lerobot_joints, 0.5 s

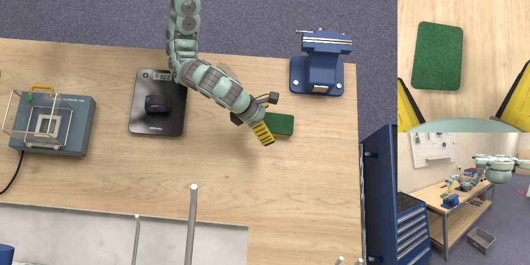R joints 18 11 12 28 58 -35 131, 694 -41 981, 58 35 -74, 76 -57 32, 87. Torso joints 619. Camera 846 -388 1994, -25 17 -95, 64 77 -3
{"j1.pos": 17.9, "j2.pos": 10.9, "j3.pos": 12.2, "j4.pos": 28.0, "j5.pos": 57.9, "j6.pos": -34.7, "j7.pos": 130.7, "grip.pos": 100, "t1.pos": 618.9}

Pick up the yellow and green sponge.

{"j1.pos": 18.6, "j2.pos": 11.2, "j3.pos": 13.3, "j4.pos": 27.7, "j5.pos": 67.4, "j6.pos": -34.7, "j7.pos": 146.6, "grip.pos": 100, "t1.pos": 618.0}
